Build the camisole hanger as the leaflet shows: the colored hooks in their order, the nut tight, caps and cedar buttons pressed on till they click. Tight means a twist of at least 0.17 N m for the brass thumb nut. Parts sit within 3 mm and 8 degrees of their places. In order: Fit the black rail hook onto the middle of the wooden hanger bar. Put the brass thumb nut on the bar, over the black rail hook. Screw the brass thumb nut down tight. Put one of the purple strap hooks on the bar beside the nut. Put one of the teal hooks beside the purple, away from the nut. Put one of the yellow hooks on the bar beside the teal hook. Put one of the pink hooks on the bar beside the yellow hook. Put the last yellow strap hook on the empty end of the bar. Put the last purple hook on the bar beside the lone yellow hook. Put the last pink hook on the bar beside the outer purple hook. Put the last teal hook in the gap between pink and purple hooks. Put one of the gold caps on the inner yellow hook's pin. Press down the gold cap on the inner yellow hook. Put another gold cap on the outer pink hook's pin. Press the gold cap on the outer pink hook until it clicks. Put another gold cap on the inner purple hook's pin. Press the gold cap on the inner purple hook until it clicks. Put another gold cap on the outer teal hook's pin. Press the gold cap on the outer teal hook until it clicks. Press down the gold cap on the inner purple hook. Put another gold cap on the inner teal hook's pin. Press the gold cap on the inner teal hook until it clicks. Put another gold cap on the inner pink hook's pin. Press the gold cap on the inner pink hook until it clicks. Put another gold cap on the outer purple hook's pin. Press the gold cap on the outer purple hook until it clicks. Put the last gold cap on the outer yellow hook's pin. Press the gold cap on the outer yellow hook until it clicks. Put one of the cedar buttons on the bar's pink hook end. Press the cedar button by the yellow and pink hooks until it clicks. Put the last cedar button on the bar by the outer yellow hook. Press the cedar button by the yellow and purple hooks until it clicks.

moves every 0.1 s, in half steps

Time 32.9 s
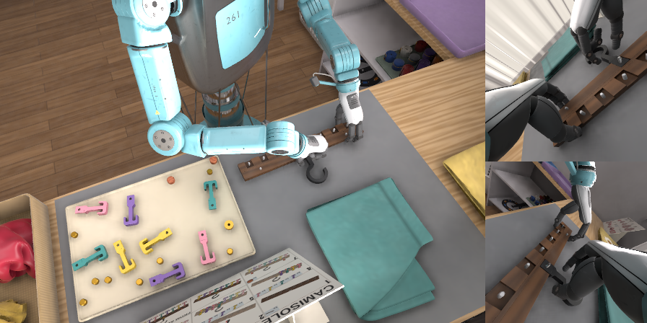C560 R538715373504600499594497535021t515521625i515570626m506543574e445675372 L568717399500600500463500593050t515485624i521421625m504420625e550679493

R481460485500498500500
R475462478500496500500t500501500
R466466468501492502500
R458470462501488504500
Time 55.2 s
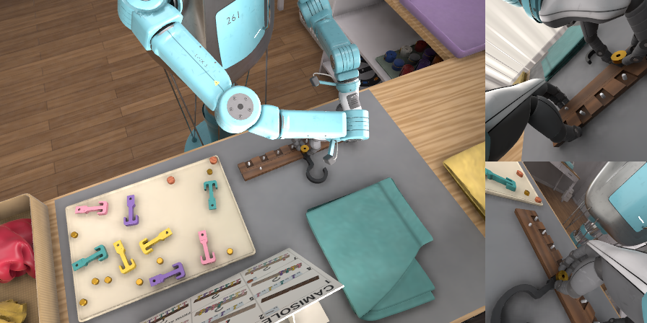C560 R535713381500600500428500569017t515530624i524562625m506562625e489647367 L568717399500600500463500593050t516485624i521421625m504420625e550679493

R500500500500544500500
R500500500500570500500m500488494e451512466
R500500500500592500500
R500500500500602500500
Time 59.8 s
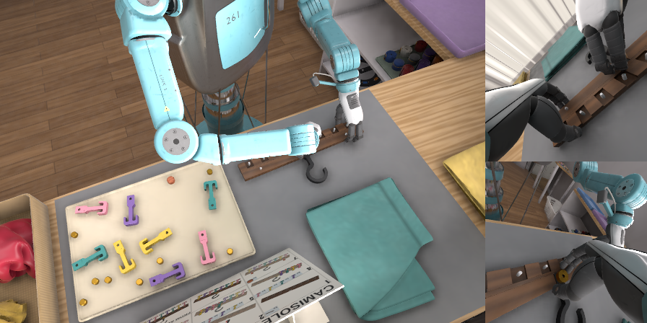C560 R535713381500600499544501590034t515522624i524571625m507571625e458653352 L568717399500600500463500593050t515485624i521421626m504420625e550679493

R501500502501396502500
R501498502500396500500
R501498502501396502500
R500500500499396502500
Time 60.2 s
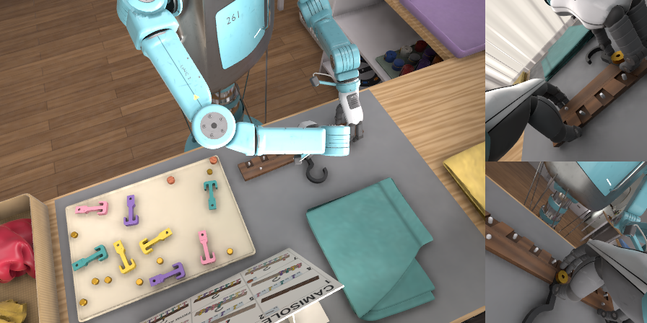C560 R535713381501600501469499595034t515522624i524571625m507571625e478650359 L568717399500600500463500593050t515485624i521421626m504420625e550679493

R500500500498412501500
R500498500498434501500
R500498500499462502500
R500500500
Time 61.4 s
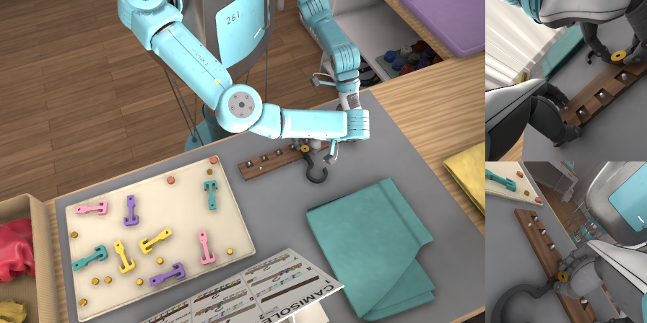C560 R535713381500600500427500568021t515528624i524563626m507564625e490646367 L568717399500600500463500593050t515485624i521421626m504420625e550679493

Rt500502499i500498499m500499499
Rt501512497i499494498m499495498
Rt502522493i498490496m499491496
R500500500500502500500t502526491i498488495m499489495
R500500500500516500500
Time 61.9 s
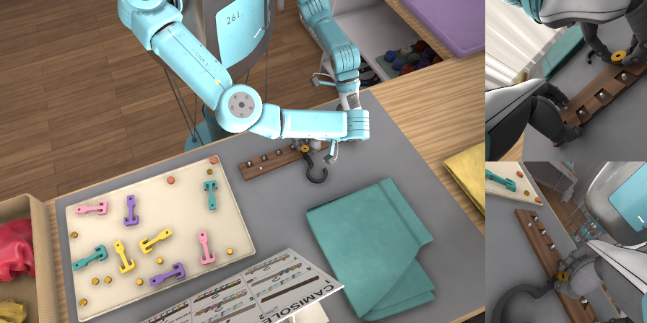C560 R535713381500600500427500569017t516530624i524561625m506562625e490647367 L568717399500600500463500593050t515485624i521421626m504420625e550679493

R500500500500538500500i498487495m500489495
R500500500500566500500i498487496e452510463
R500500500500588500500m500488495 Lt504465491i499524495m501512498
R500500500500600500500
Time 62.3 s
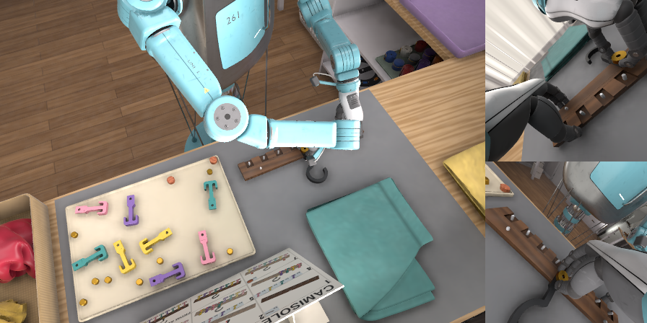C560 R535713381500600499464500593016t514530624i525561625m507562625e480649360 L568717399500600500463500593050t515485624i521421625m504420625e550679493

R500500500500604500500
R499500498501604498500
R499500498501604498500e400514470
R499500498500604500500t505524491
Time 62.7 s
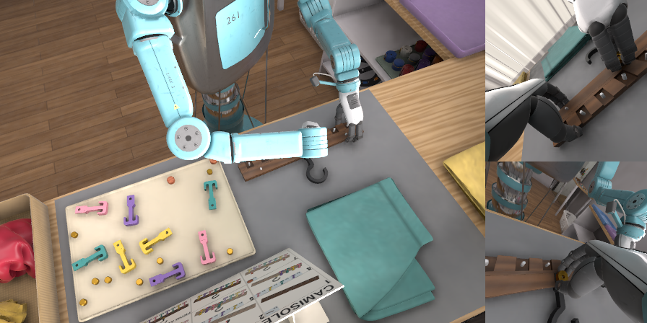C560 R535713381500600500538501592016t514530624i525560625m507562625e460654353 L568717399500600500463500593050t516485624i521421625m505420626e550679493

R500500500500604500500
R499500502501602498500e427528506
R499500502501600498500e439544526
R501500502499600498500
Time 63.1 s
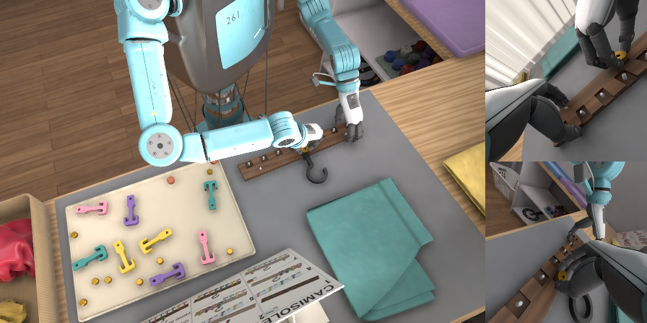C560 R535713382499600500591500541016t515530624i525560625m507562625e445659354 L567717399500600500463500593050t516485624i521421625m505421626e550679493

R500500500498602501500
R500500500498604501500
R502500499498604499500
R500500500498590499500
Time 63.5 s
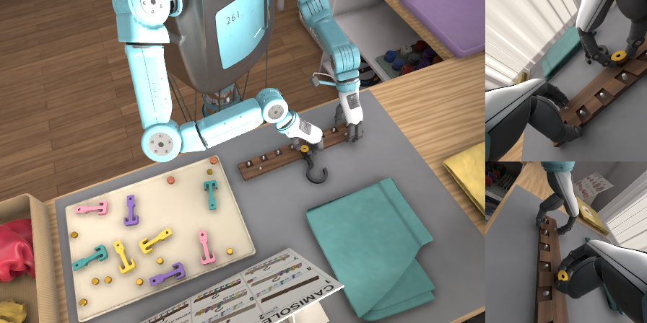C560 R535713382500600501595501468016t515530624i525560625m507562625e443671367 L567717399500600500463500593050t516485624i521421625m505420626e550679493

R500500500498568501500
R500500500498542501500
hold
hold
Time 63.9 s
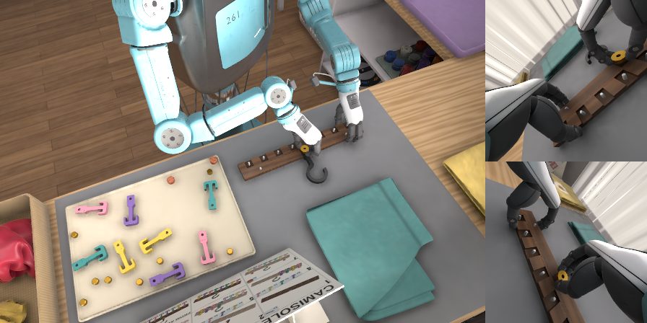C560 R535713381500600500579500438016t515530624i525560625m507562625e446677375 L568717399500600500463500593050t516485624i521421625m505421626e550679493

Rt504522493i497489496m499489496
Rt502510497i498495498m499495498
Rt500499500i500501500m500501500
hold
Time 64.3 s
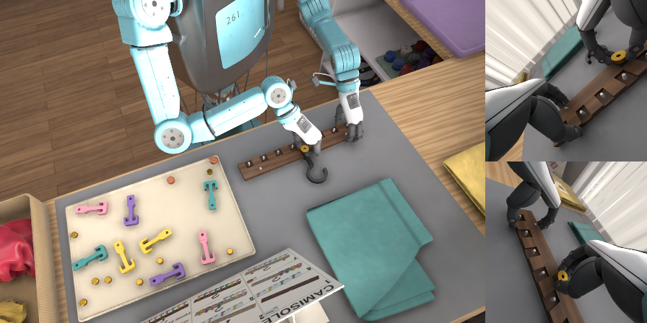C560 R535713381500600500579500439019t516529624i525562625m507563625e446677375 L568717399500600500463500593050t516485624i521421625m505421626e550679493

Rt500499500i500501500m501502500 Lt502465491m500512497
Rt500499500i500502500m500502500
Rt500497500i500504500m500504500
Rt500493500i500509500m500507500
Rt500494500i499507500m500506500
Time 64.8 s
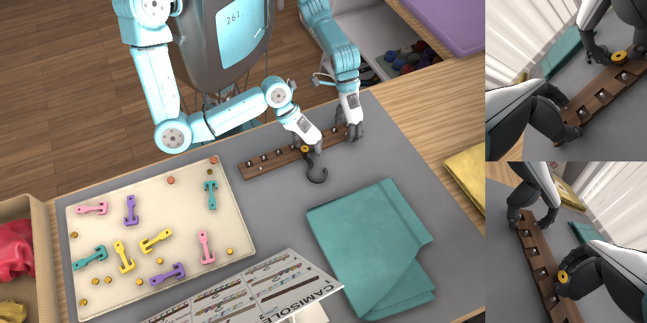C560 R535713381500600500579500439031t515524624i525569626m507569625e446677375 L568717399500600500463500593050t516485624i521421625m505421626e550679493

Rt500497500
Rm499501500
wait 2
R500502500500486500500
R500502500500464500500
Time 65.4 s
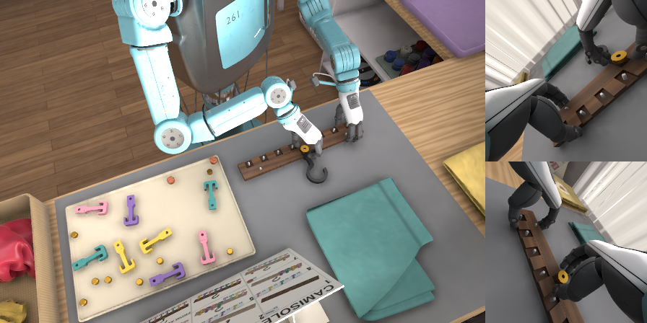C560 R535713382500600500581500442035t515522624i524571625m506571625e446676374 L568717399500600500463500593050t516485624i521421625m505421626e550679493

R500500500500436500500
R500500500500412500500
R500500500502400499500
R499500498502398501500
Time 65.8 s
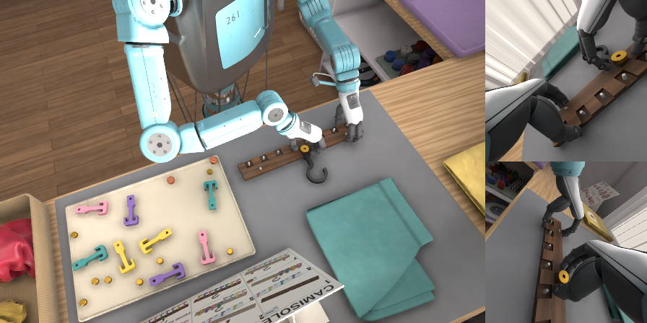C560 R535714382500600499599500487035t515522624i524571625m506571625e442667361 L567717399500600500463500593050t516485624i521421625m505421626e550679493

R501498498502398501500
R501498498502400499500
R501500498502400499500
R502500499502398499500
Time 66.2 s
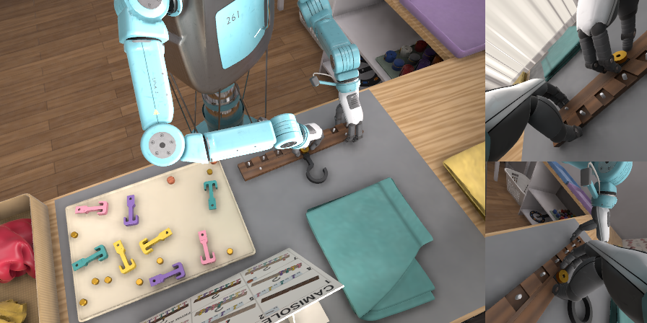C560 R535714381500600499576501565035t515522624i524571625m506571625e449656352 L567717399500600500463500593050t516485624i521421625m505421626e550679493

R502498501502396501500
R501498502502396501500
R500498500502396499500
R500498500500396500500
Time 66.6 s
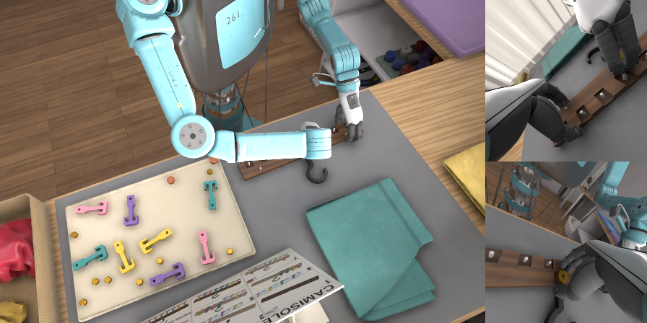C560 R535714381501600500510500599035t515522624i524571625m506571625e467653355 L567717399500600500463500593050t516485624i521421625m505421626e550679493

R501498502498396501500
R501500502499396502500
R500500500499410502500
R500500500499430502500
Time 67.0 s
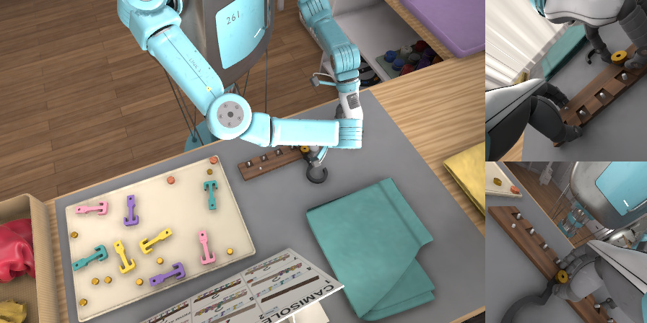C560 R535713382500600501442499581035t515522624i524571625m506571625e486648364 L568717399500600500463500593050t516485624i521421625m505421626e550679493

R500500500498456501500
R500500500498480501500
hold
Ri500499500
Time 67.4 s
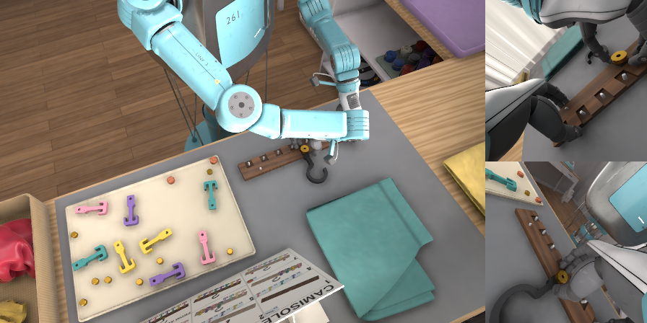C560 R535713381500600500427500568035t515522624i524571625m506571625e490647367 L568717399500600500463500593050t516485624i521421625m505421626e550679493

Rt500504500i500495500m500495500
hold
Rt500504500i500495500m500495500
Rt500503500i500495500m500495500
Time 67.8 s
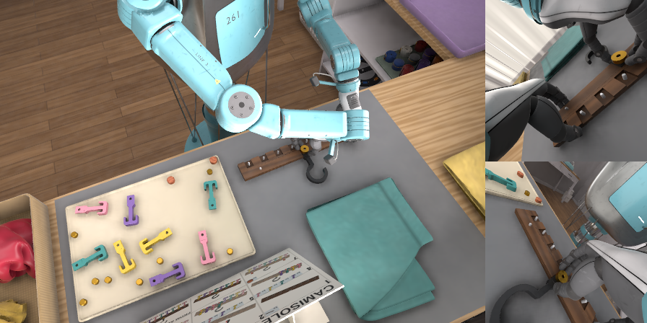C560 R535713381500600500427500568025t515526624i524566626m506566625e490647367 L568717399500600500463500593050t516485624i521421625m505421626e550679493

Rt500503500i500495500m500495500
Rt500503500i500494500m500495500
Rt500503500i500499500m500495500
Rt500504499i499497499m500498499 L500500500
Rt501514496i498492497m500494497
Rt502523492i498488495m500490494
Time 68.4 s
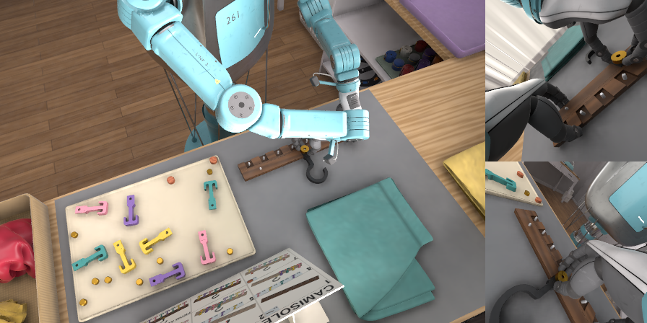C560 R535713381500600500427500568019t516529624i524562626m506562625e490647367 L568717399500600500463500593050t516485624i521421625m505421626e550679493

R500500500500514500500t502524491i498487495m499488494
R500500500500534500500t502524492i498487496m499488495
R500500500500560500500e459508466
R500500500500586500500
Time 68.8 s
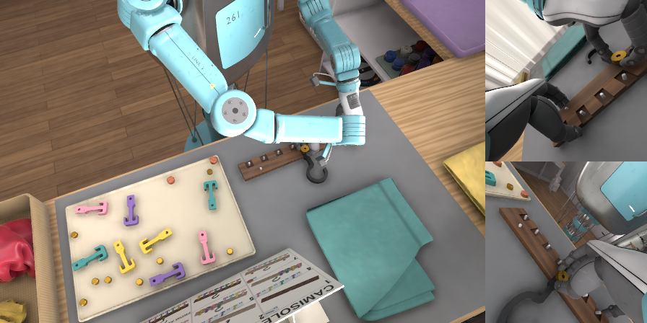C560 R535713381500600500439500580017t515530624i524561625m506561625e485648364 L568717399500600500463500593050t516485624i521421625m505421626e550679493

R500500500500600500500
R500500500500604500500
R500500500499604498500
R500500500501604498500
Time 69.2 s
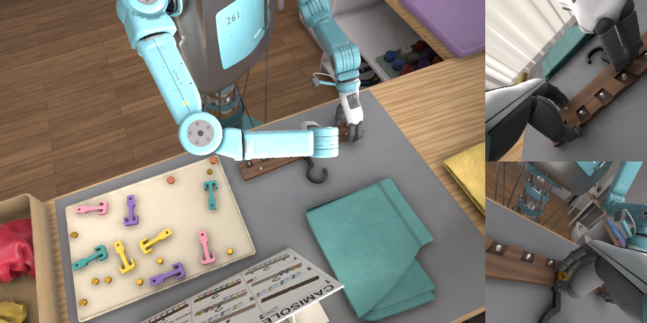C560 R535713382499600499517501599017t515530624i524561625m506561625e466653355 L568717399500600500463500593050t516485624i521421625m505421626e550679493

R499500498501604498500e406510476
R499500498502604499500
R498500501500602500500 Lt501465491
R499500502499600498500e438540522
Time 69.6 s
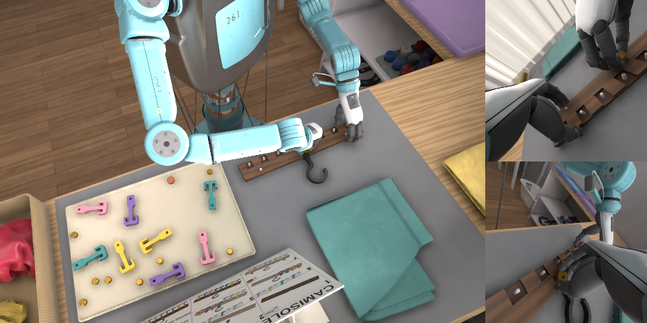C560 R535713381499600500580501560016t515530624i524561625m506561625e449655352 L567717399500600500463500593050t516485624i521421625m505421626e550679493

R499500502499600498500
R500500500499602498500e468564555
R501500498499604498500
R501500498500604500500
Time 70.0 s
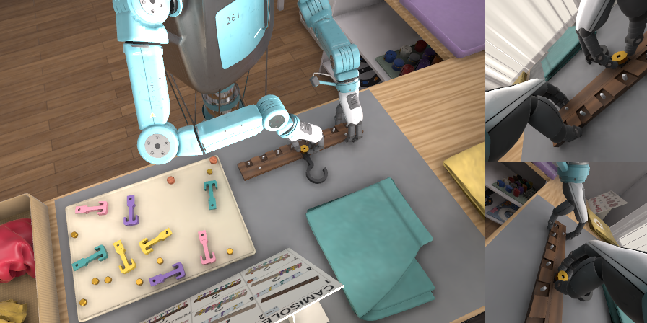C560 R535713382500600501600500490016t515530624i524561625m506561625e442668362 L567717399500600500463500593050t515485624i521421625m505421626e550679493

R500500500498594501500
R500500500498574501500
R500500500498548501500t504524491i497487495
R500500500498522501500
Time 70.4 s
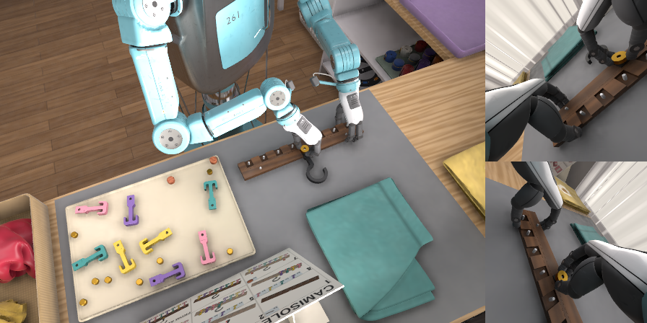C560 R536713382500600501580500440016t514530624i524561626m506561625e446677375 L568717399500600500463500593050t515485624i521421625m505421626e550679493

hold
hold
Rt503518494i499490496m500491496
Rt501506499i500496499m500497499
Rt500499500i500501500m500501500
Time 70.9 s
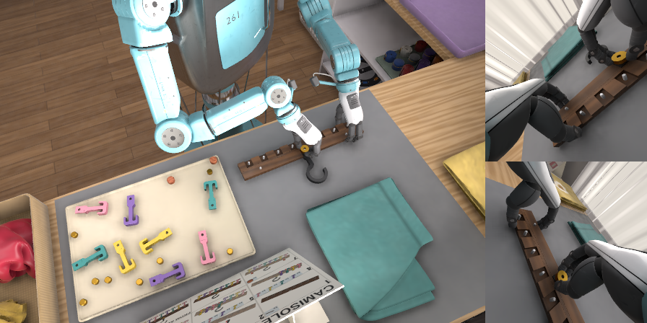C560 R536713381500600500579500438019t515528624i524562626m506562625e446678376 L568717399500600500463500593050t515486624i521421625m505421626e550679493

Rt500499500
R498500501t500499500i499502500m500502500
Rt500498500i499502500m500502500
Rt500495500i499507500m500507500
Rt500494500i500509500m500508500
Rt500497500i500506500
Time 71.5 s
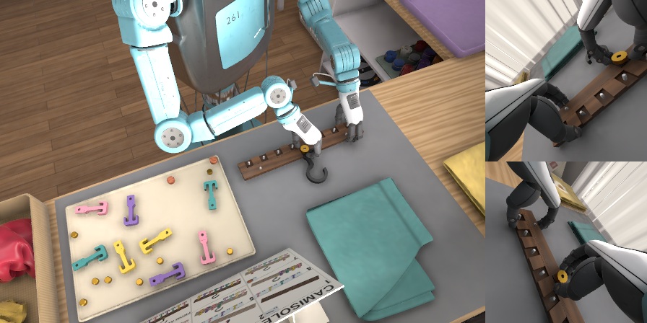C560 R535713382500600500579500438028t515525624i523567626m506567625e446678376 L568717399500600500463500593050t515485624i521421625m505421626e550679493

hold
hold
Rm501500500
R502502499500496500500
R502502499500478500500
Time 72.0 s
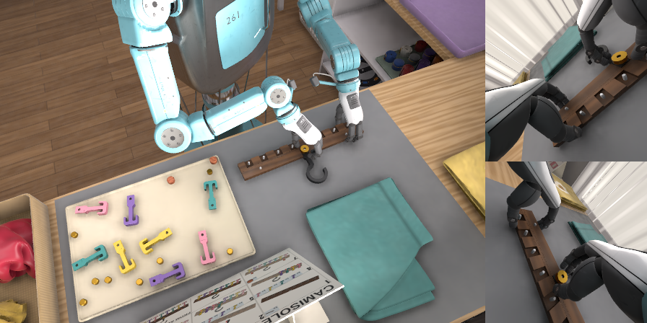C560 R535713382500600500579500439034t515523624i523572626m507572625e446677376 L568717399500600500463500593050t515485624i521421625m505421626e550679493

R500500500500456500500
R500500500500430500500
R500500500500408500500e480442422
R499500498500398500500
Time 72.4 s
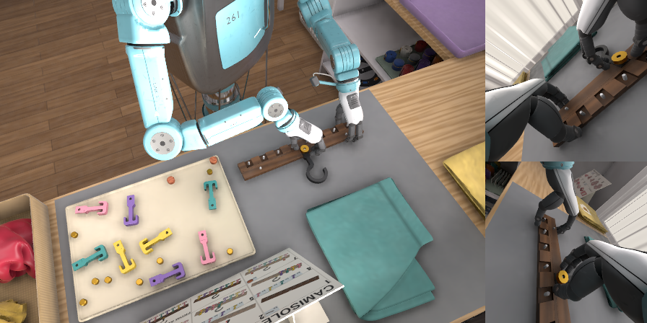C560 R536714382499600500596500474034t515523624i523572626m507572625e442670365 L568717399500600500463500593050t515485624i521421625m505421626e550679493

R498500499502396499500
R499498498502398499500 Lt503465491i499523495
R501498498502402499500
R501500498502400501500
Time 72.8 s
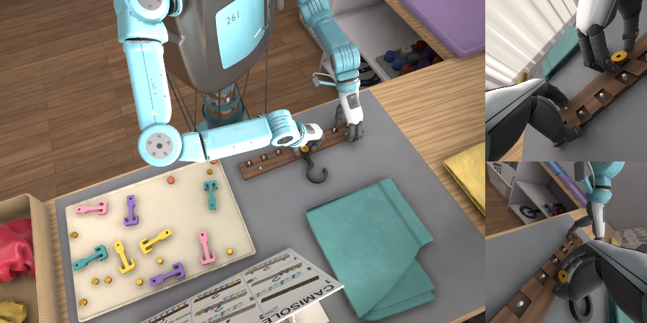C560 R535714381500600499584501554034t515523624i523572626m507572625e447657353 L568717399500600500463500593050t515486624i520421625m505421626e550679493

R502500499502398501500
R501498502502396499500
R501498502502396499500
R501498502501396502500
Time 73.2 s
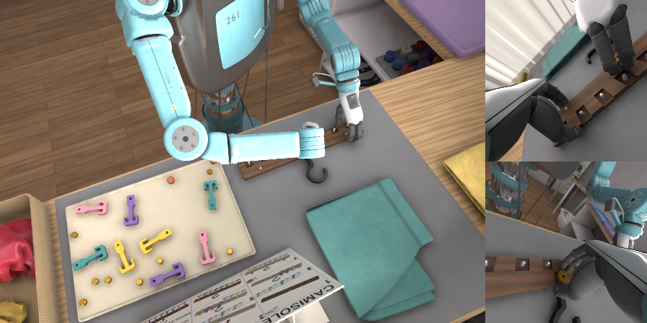C560 R535714381501600500524500597034t515523624i523572626m507572625e463653354 L567717399500600500463500593050t515485624i520421625m505421626e550679493

R501500502499396502500
R500500500498396501500
R500500500498398501500
R500500500499414502500
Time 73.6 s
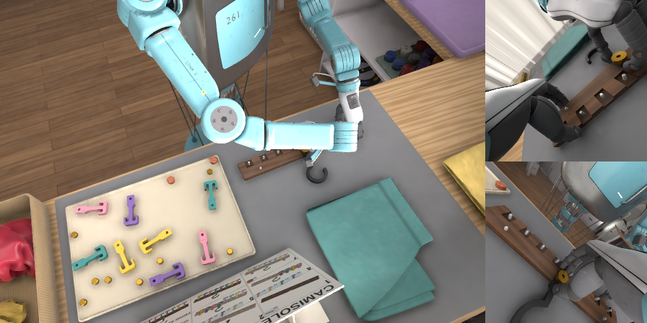C560 R535713381501600501451500587034t515523624i523572626m507572625e483649362 L568717399500600500463500593050t515486624i520421625m505421626e550679493

R500500500499436502500
R500500500498464501500
R500500500
hold
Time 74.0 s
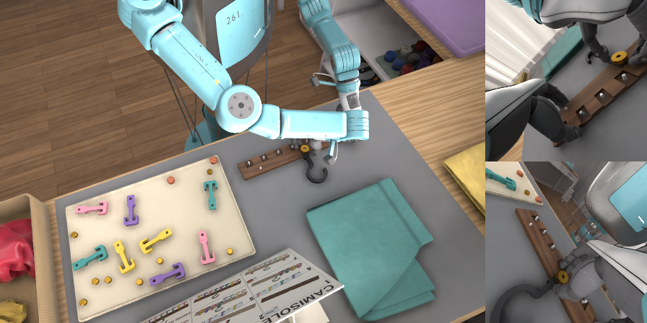C560 R535713381500600501427500568034t515523624i523572626m507572625e489647367 L568717399500600500463500593050t515486624i520421625m505421626e550679493

Rt500502500i501497500m500497500
Rt500505500i501494500m500495500
Ri500494500m500495500
Rt500504500i500494500m500495500
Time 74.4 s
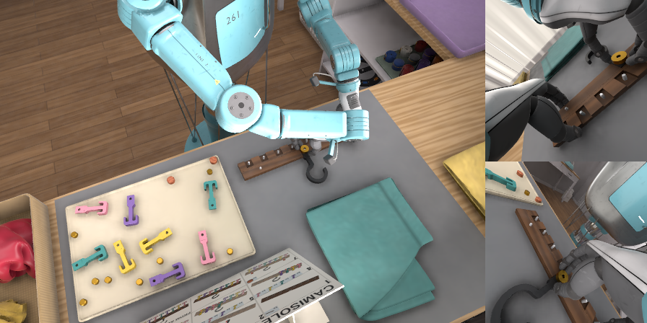C560 R535713381500600500427500568026t515526624i524567626m507567625e489647367 L568717399500600500463500593050t515486624i520421625m505421626e550679493

Rt500504500i500494500m500495500
Ri500494500m500494500
Rt500499500i500498499m500499499
Rt501508498i499495498m499496498
Rt502519494i498491497m499492496
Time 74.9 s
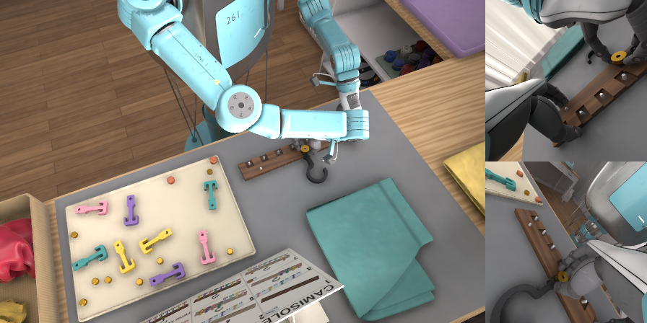C560 R535713381500600500427500568019t515529624i524562625m506563625e489647367 L568717399500600500463500593050t515485624i520421625m505421626e550679493

Rt503526491i498488496m499488495
R500498500500502500500i498488496
R500498500500518500500t503525491i498487495m500488495
R500500500500542500500
R500500500500568500500e452512463
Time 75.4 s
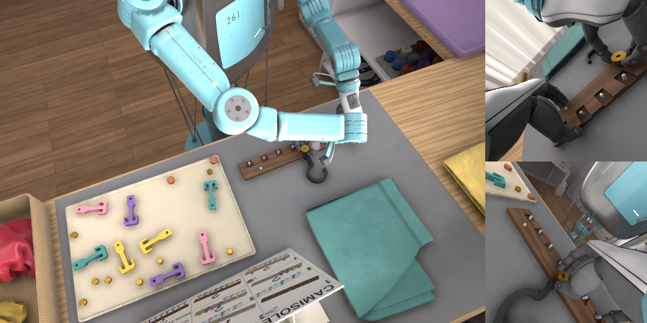C560 R536714381500600500438500578017t514530624i525561625m507562625e487648365 L568717399500600500463500593050t515486624i520421625m505421626e550679493

R498500501500590500500
R499500498500600500500
R499500498502604499500
R500500500502604499500
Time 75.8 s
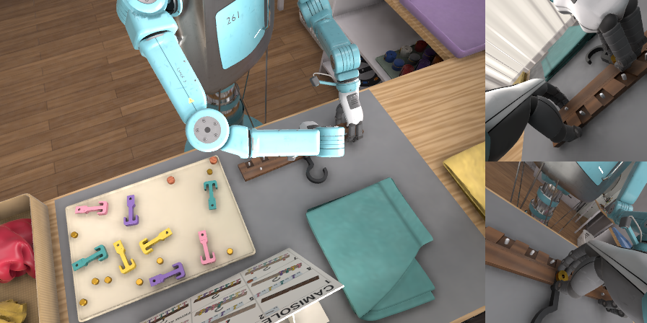C560 R535714381500600500503501600016t513530624i525561625m507562625e470653356 L568717399500600500463500593050t515485624i520421625m505421626e550679493

R498500501500604500500e403514471
R498500501499604498500
R498500501499604498500t506525491
R501500502501602498500e429526507
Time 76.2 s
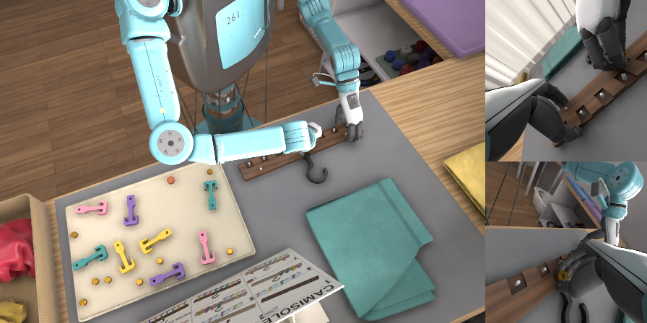C560 R535714381499600499572501570016t513530624i525561625m507562625e451655352 L567717399500600500463500593050t516485624i520421625m505421626e550679493

R501500502501598498500e442546529
R501500502500600500500
R500500500500602500500
R500500500498604499500
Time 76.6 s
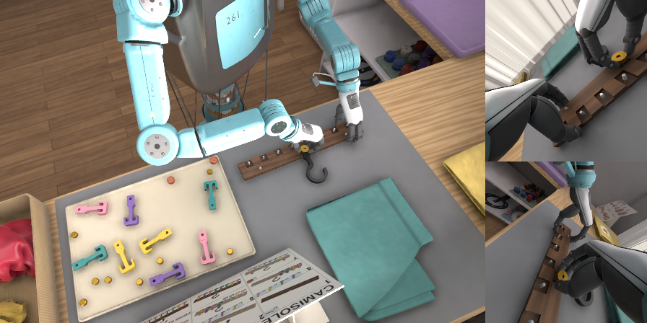C560 R535713382499600501600501504016t515530624i525561625m507562625e442666360 L567717399500600500463500593050t515486624i520421625m505421626e550679493

R500500500498604499500
R500500500498588499500
R500500500498566501500
R500500500498540501500
